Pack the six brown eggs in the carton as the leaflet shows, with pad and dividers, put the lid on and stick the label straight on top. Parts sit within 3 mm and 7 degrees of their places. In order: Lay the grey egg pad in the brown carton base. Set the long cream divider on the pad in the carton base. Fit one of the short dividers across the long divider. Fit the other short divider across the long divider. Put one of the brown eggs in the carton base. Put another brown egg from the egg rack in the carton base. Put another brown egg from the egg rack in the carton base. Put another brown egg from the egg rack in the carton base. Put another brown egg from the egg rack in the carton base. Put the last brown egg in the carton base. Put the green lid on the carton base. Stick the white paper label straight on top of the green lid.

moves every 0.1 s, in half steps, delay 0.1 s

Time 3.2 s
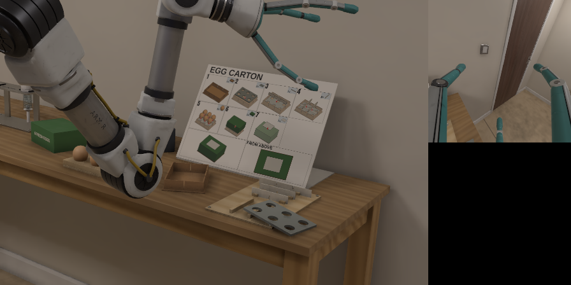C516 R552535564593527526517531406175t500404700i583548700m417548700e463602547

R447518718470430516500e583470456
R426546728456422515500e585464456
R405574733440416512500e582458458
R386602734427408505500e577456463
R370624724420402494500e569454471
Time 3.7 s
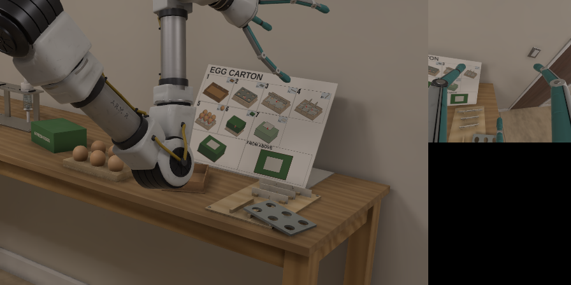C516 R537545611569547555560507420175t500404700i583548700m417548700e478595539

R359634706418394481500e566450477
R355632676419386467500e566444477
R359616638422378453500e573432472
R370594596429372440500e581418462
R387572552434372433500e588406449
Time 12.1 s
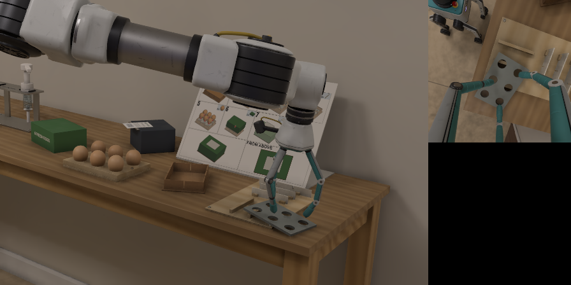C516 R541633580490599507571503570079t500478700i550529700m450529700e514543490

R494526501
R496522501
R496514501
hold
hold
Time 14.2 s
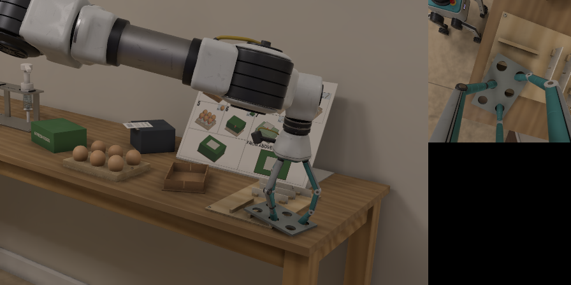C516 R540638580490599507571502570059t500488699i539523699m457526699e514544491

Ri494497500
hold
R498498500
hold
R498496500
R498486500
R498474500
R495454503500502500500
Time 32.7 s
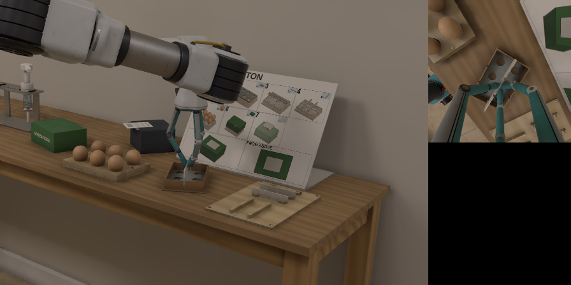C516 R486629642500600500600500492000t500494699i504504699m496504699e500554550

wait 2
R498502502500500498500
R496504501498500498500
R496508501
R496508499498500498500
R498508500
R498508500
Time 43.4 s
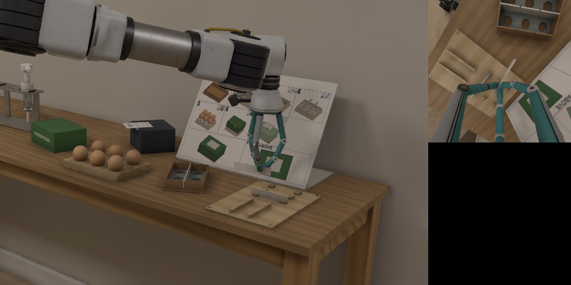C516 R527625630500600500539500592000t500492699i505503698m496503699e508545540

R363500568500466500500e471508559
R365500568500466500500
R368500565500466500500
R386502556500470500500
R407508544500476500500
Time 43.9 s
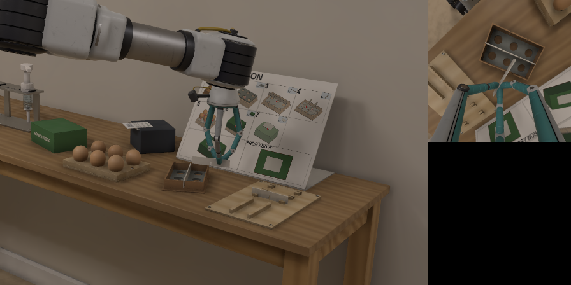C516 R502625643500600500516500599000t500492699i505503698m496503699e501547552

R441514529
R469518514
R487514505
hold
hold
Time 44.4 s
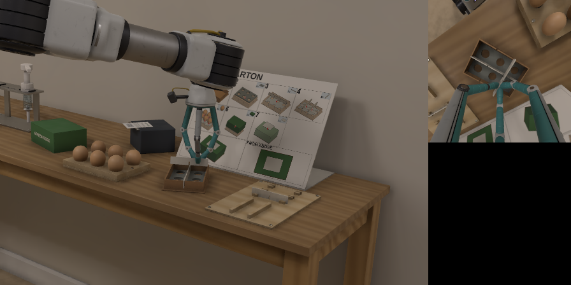C516 R492628648500600500508500600000t500492699i505503698m496503699e498549556

hold
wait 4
R496500499
R498504500498500500500
R498508502
R498510502
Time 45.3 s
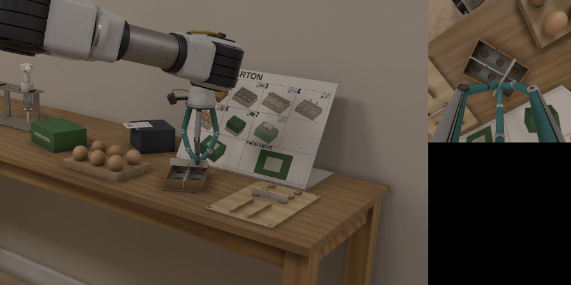C516 R492629648500600499508501600000t500492699i505503698m496503699e498549557

R496510499
R496508499
hold
hold
hold
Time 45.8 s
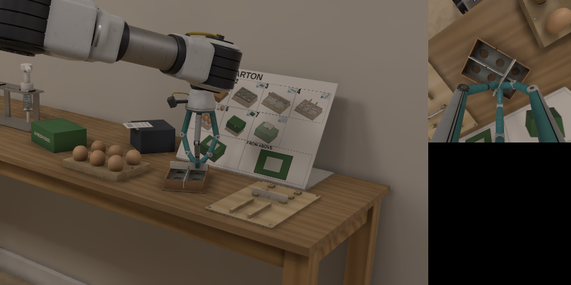C516 R492631648500600499508501600000t500492699i505503698m496503699e497550557

hold
R498502500
R498508500
R498514500
R496516497
R496516497
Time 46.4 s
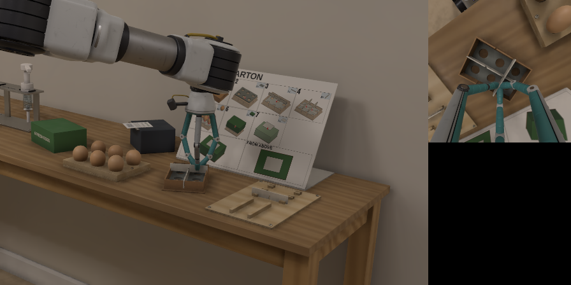C516 R492633648500600499508501600000t500492699i505503698m496503699e497551557

R498514498
R498510500
hold
Rt500513495
hold
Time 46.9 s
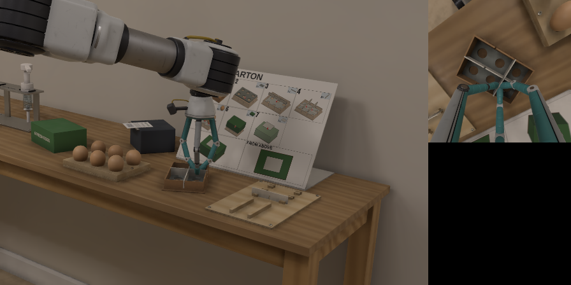C516 R492635648500600499508501600000t500492699i505503698m496503699e497552557

hold
Rt500506498i492495497m508495497
Rt500499500i500500501m500499500
Ri501500500m499500500
Rt500499500i501501500m499501500
Rt500499500i502501499m498501500
Rt500498500m498501500
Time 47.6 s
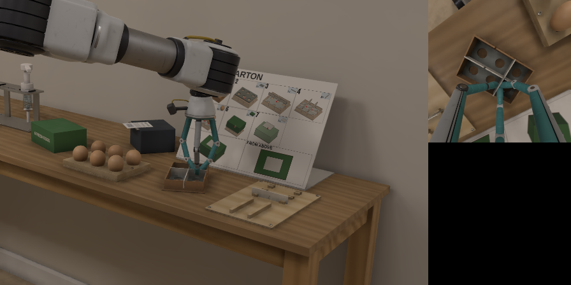C516 R492635648500600499508501600004t500490699i507504699m495504699e496552557

hold
Ri501501500m498501500
Ri502501501m497501500
Ri502501501m496501500
Rt500499500
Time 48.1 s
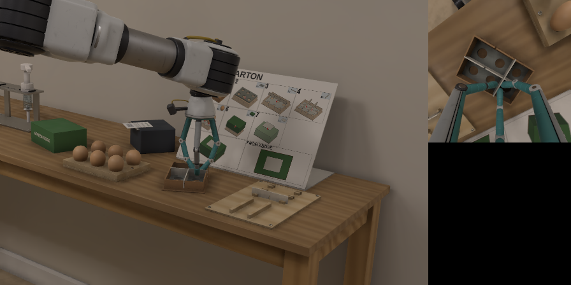C516 R492635648500600499508501600009t500488699i509506699m491506699e496552557

Ri502501500
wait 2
Rm498501501
R498490498
R498480498i502500501e504484503
R501464494e509478498
R508448489500502500500i500500501
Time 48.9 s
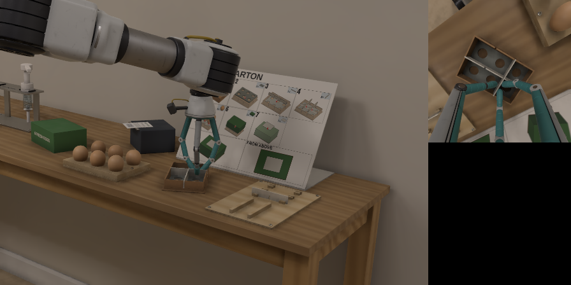C516 R492634648500600499508501600013t500487699i511506699m489507700e497550557

R530446476500508500500i499500500m501500500
R556458455500518500500
R583474436500526500500
R600484423500530500500
R607490416500532500500
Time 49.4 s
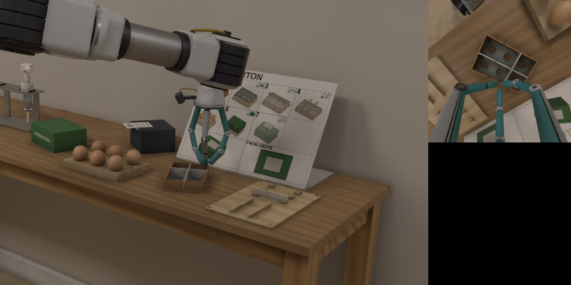C516 R500627642500600499515501599012t500487699i511506700m489507700e502547551

R610492415500532500500e537490420
R610492413500532498500e535486421
R610490413500532498500
R610492413500532498500
R610492415500534500500
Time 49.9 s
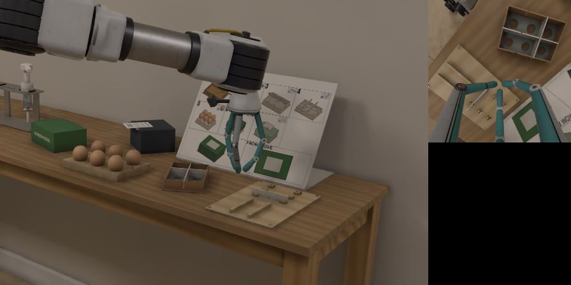C516 R524625624500600499538500593012t500487699i511506700m490507700e511545532

R600496423500530500500
R585500434500526500500
R559506451500518498500
R535512470
R513512486
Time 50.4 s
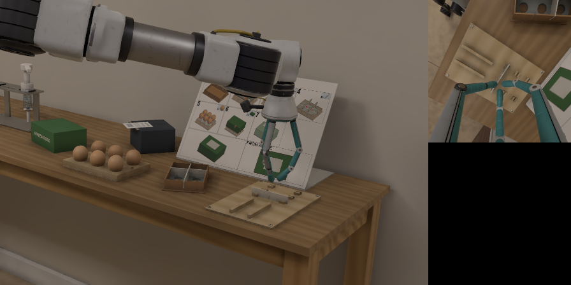C516 R541625612500600500553500585012t500487699i511506700m490507700e513545524

R503508495500502500500
hold
hold
hold
Rt500497501i503502500m497501500
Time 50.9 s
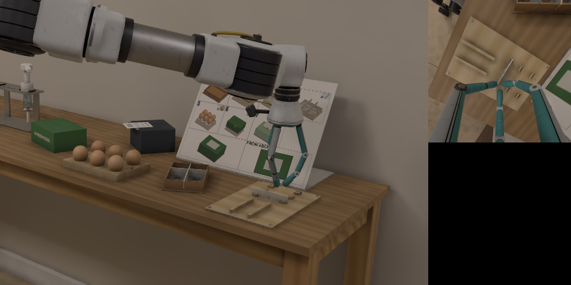C516 R543627610500600500555500583012t500487699i511506700m489507700e513545523

Rt500496501m496502500
Rt500497500
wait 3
R498506500
R498516500
R498528500e496508507
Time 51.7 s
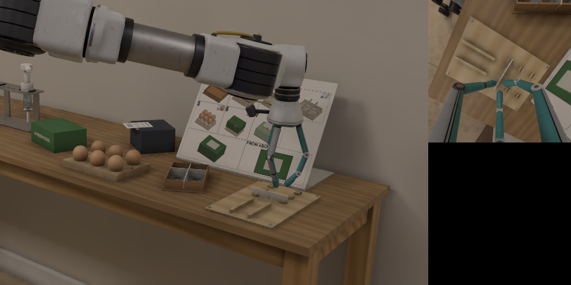C516 R543628610500600500555500583020t500484699i514508700m486509700e513546523

R498534500e496510509
R496534499
R496530499
R496520499
hold
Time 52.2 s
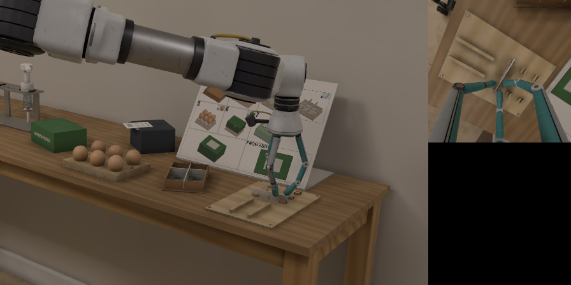C516 R543635610500600500555500583020t500484699i514508700m486509700e512548524

hold
hold
hold
Rt500504500i495497500m505497500
hold
Rt500504500i495497500m505497500
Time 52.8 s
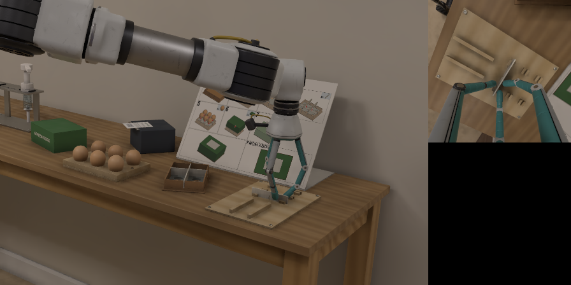C516 R543636610500600500555500583012t500487699i510506700m489507700e512548524

Rt500504501i495497500m505497500
Rt500504500i495497500m505497500
Rt500505500i495497500m505497500
Rt500502499i499499499m501499499
Rt500506498i493496497m507496497
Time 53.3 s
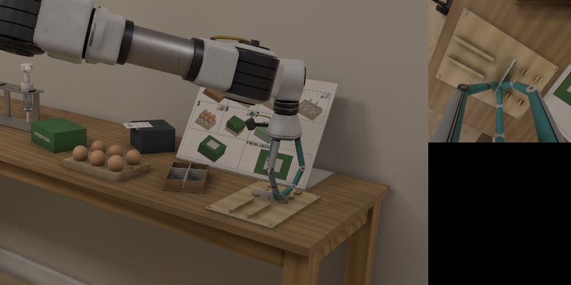C516 R543636610500600500555500583003t500491700i506504700m494504700e512548524

Rt500511495i487492493m513492493
Rt500515494i482489491m517489491
Rt500514495m516490492
Ri484490492
hold
hold
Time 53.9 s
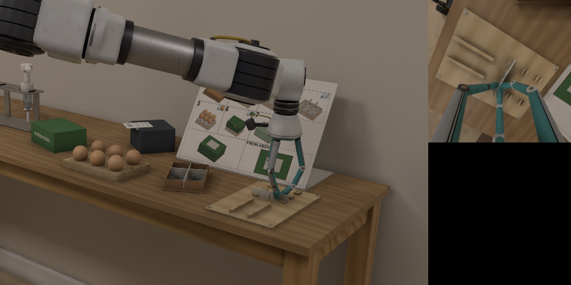C516 R543636610500600500555500583000t500493699i504503699m496503699e512548524

R498486500
R498472500
R496450501
R487436503500498500500
R464440515500492500500
R437452528500484500500
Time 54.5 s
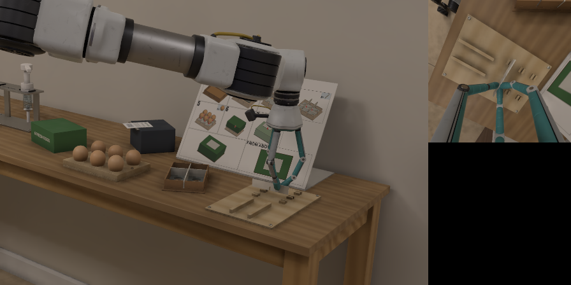C516 R541628611500600500554500584000t500493699i504503699m496503699e513545523

R409472542500474500500e496496522
R389486553500468500500e493500535
R378494558500466500500e489504545
R371498561500464500500e486508550
R370498563500464500500
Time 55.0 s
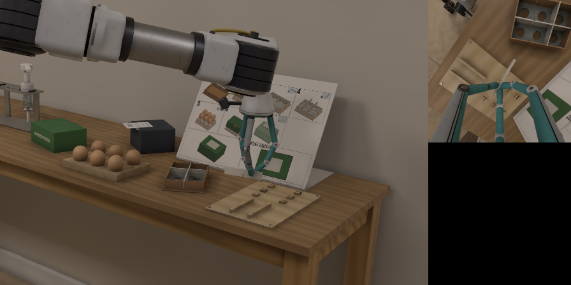C516 R522625621500600500537500593000t500493699i504503699m496503699e511545529

R369500563500464500500t500512495i485489492m516490492
R371500561500464500500
R376502558500466500500
R394504549500470500500
R417510538500478502500e478508545
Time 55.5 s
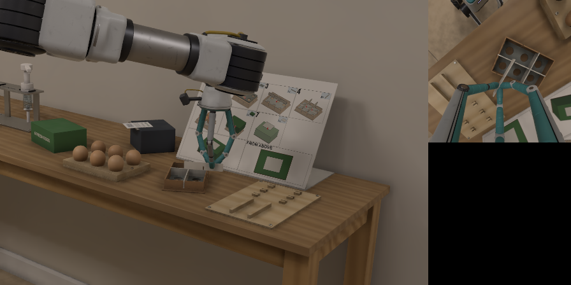C516 R497625633500600500514500599000t500492699i504503699m496503699e507548541

R448514524
R473516511
R487512503502496500500
hold
hold
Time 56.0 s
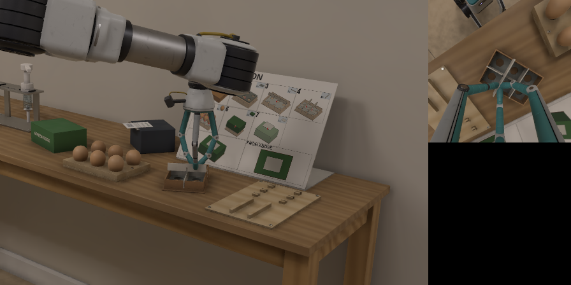C516 R491628636499600500508500600000t500492699i504503699m496503699e505549545

hold
R498498500
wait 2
R498502500500502500500
R498504500500504502500
R498508500
R498508500
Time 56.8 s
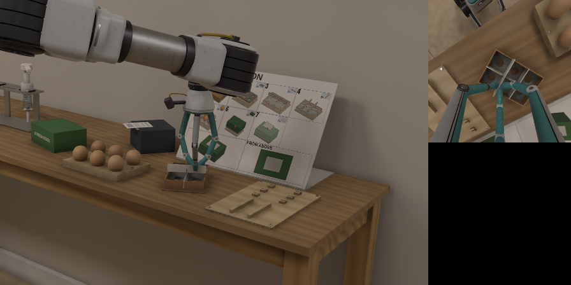C516 R491629636499600500508500600000t500492699i504503699m496503699e505549545

R498508500
R498508500
hold
hold
hold
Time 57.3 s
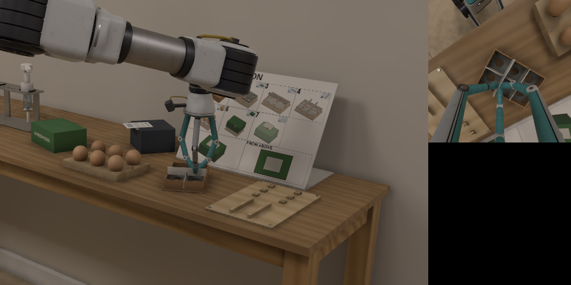C516 R491631636498600500509500600000t500492699i504503699m496503698e504550545

hold
R496504497
R496508497
R496514499
R498516500
R498516500
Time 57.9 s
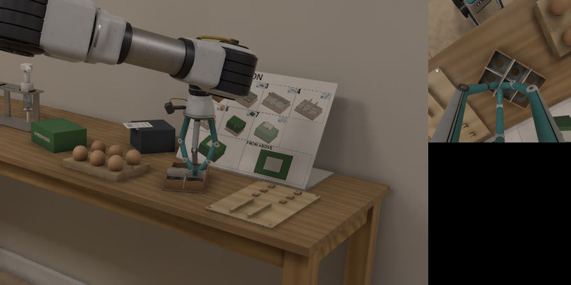C516 R491632636499600500509500600000t500492699i504503699m496503698e504551545

R498514500
hold
R496504499
hold
hold
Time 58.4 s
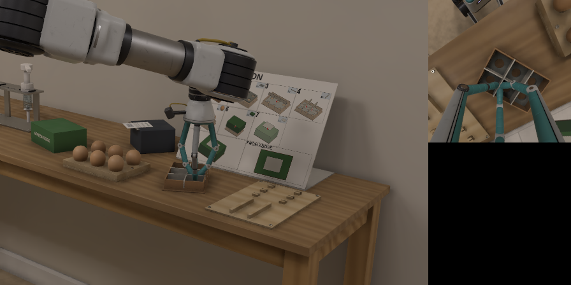C516 R491635636499600500509500600000t500492699i504503699m496503698e504552545

hold
Rt500506498i492494497m508495497
Rt500499500i500500501m500500501
Ri501500500m499500500
Rt500499500i501501500m499501500
Rt500499500i502501499m498501499
Rt500498500
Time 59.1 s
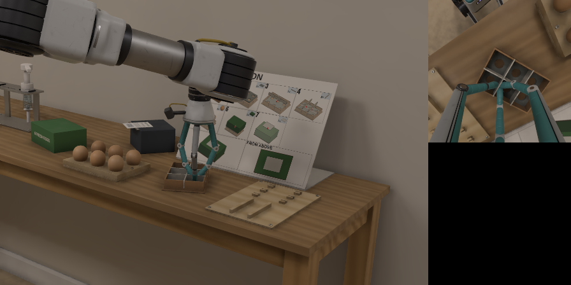C516 R491635636499600500509500600004t500490699i506504699m494504699e504552545

Ri502501500
Rm498501500
Ri503501500m497501500
Ri503501500
Rm498501501
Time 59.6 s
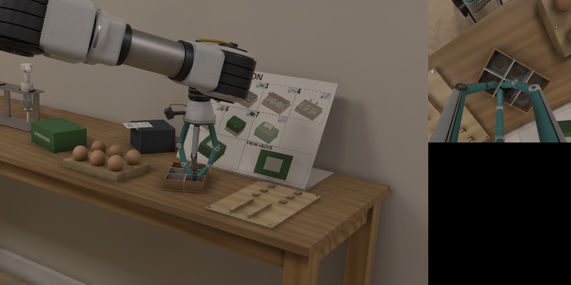C516 R491635636499600500509500600009t500488699i509505699m491506699e504552545

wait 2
R498492500i502501501
R498484500
R498468500m499500500
R498454500t500499500
R498446500
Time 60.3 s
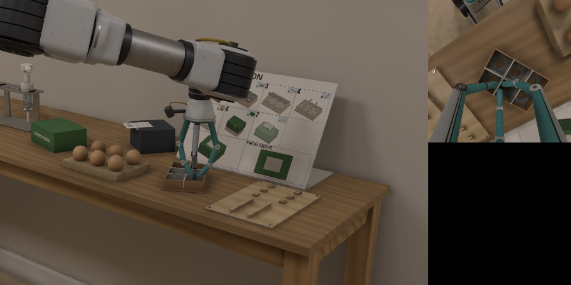C516 R491634636499600500509500600012t500488699i511507700m490506699e504551545

R498448500
R498462500
hold
hold
hold
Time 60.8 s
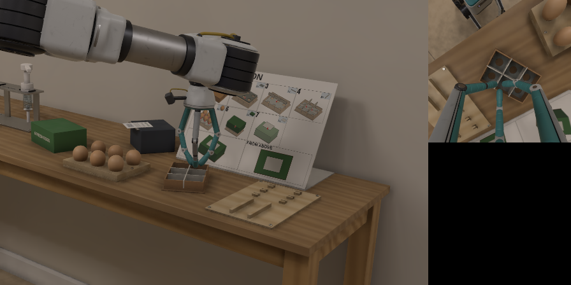C516 R491626636499600500509500600012t500487699i511507700m489506699e505548545

hold
R486490499502506500500t500496501i503501500m497502500
R475480501504512501500t500491501i508504500m492505500
R453462502508524500500t500486500i512507500m488507500
R434448505512534500500t500485500i513508500m486508500e506488491
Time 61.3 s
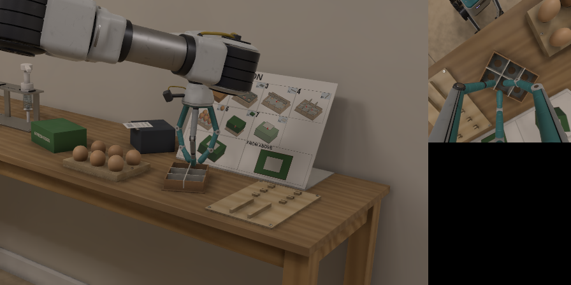C516 R488623636498600502514498599029t500478700i518510700m482510699e505548544

R419444506516542501500
R413448504518544502500m495503500
R410464502518546504500
R408476499518548504500
R407486497519548506500
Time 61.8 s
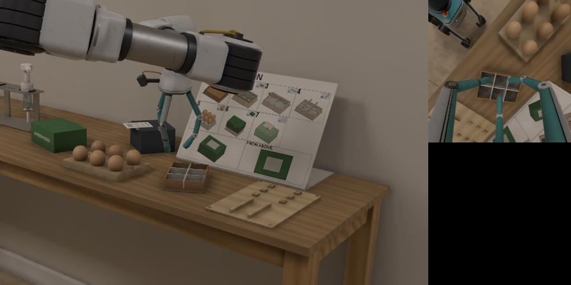C516 R473615638500599514543488590050t500469700i527516700m473516699e506548543

R407492495519548508500
R407496493518546510500
R407498495518546510500
R407498495520546510500e489532504
R405498495520546512500
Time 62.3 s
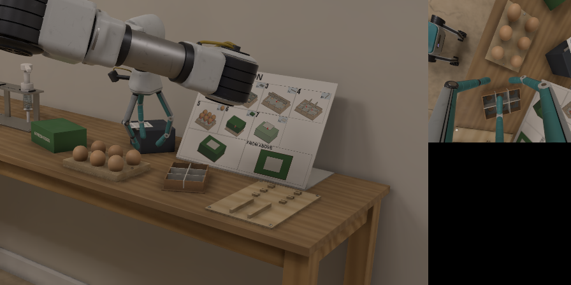C516 R457614638501597525567481572050t500469700i527516700m473516699e504553543

R407500495520546512500
R411500496520544514500
R423508498516536511500
R440514502512528511500
R462522506507518506500
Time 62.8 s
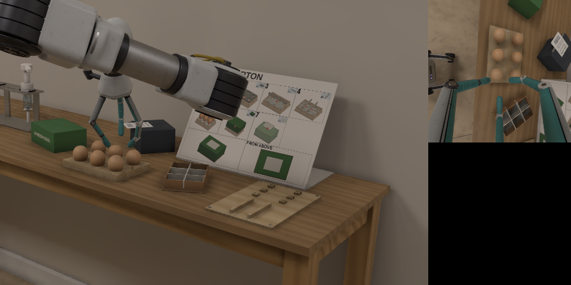C516 R439615639502593537587480545050t500469700i527516700m473516699e499562546

R480526510
R492520509
hold
hold
hold
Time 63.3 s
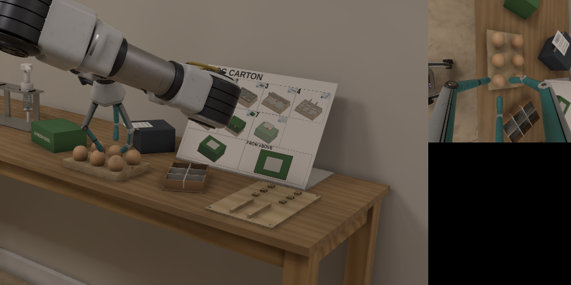C516 R437618640502592538589481541050t500469700i527516700m473516699e497565547

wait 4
R498508498506500501500
R501518496514500503500
R501534494520500504500
R503542496522500504500
R501546504e505528458
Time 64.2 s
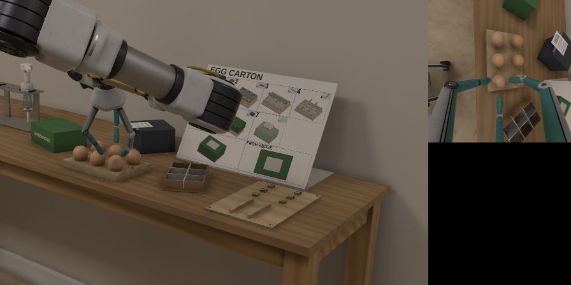C516 R438622640501590544589479540050t500469700i527516700m473516699e498570541

R500542512510500502500e499520477
R498536518
R499530516
R498518510
hold
